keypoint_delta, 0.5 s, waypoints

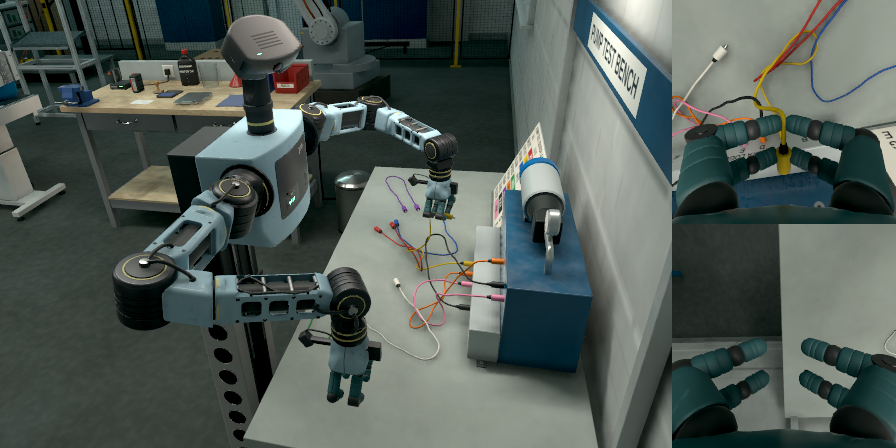R -16 733 662, 0 100 0, 27 0 96, 29, tips 19 -22 109, 19 23 109, -19 23 109, -19 -23 109. L 247 753 1296, 1 100 -1, 48 0 88, 0, tips 19 8 108, 19 -8 108, -19 -12 108, -19 12 108. Base. Camera 917, -3 50 87, 100 6 0

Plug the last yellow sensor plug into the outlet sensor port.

R501500500498501495500500504t500500499i500500500m500500500r500500500 L603520495500501506506501494t500486488i500520481m500518484r500482484 B500500500
